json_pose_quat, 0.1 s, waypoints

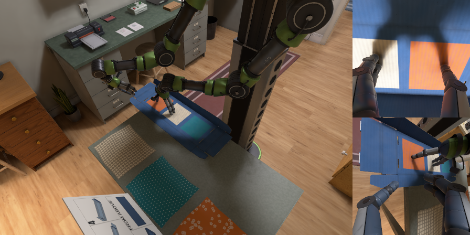R 450 -431 106, -50 51 -70, -7 78 62, 52, tips 0 -35 145, 12 34 147, -12 34 147. L 333 -277 17, 1 0 -100, 0 -100 0, 126, tips 0 73 146, 12 -74 147, -12 -72 148. Base. Camera 823 463 950, -39 -51 -77, -74 67 -7
{"right": {"position": [0.450, -0.431, 0.106], "rotation": [0.234, 0.118, -0.915, -0.306], "gripper": 0.052, "thumb": [0.000, -0.035, 0.145], "index": [0.012, 0.034, 0.147], "middle": [-0.012, 0.034, 0.147]}, "left": {"position": [0.333, -0.277, 0.017], "rotation": [0.002, -1.000, -0.001, -0.003], "gripper": 0.126, "thumb": [0.000, 0.073, 0.146], "index": [0.012, -0.074, 0.147], "middle": [-0.012, -0.072, 0.148]}, "base": [0.000, 0.000, 0.000]}

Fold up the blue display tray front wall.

{"right": {"position": [0.449, -0.431, 0.106], "thumb": [0.000, -0.034, 0.145], "index": [0.012, 0.033, 0.146], "middle": [-0.012, 0.033, 0.146]}, "left": {"position": [0.328, -0.274, 0.009], "rotation": [0.008, -1.000, 0.003, 0.001], "gripper": 0.125, "thumb": [0.000, 0.074, 0.146], "index": [0.012, -0.075, 0.146], "middle": [-0.012, -0.073, 0.147]}, "base": [0.001, -0.001, 0.000]}
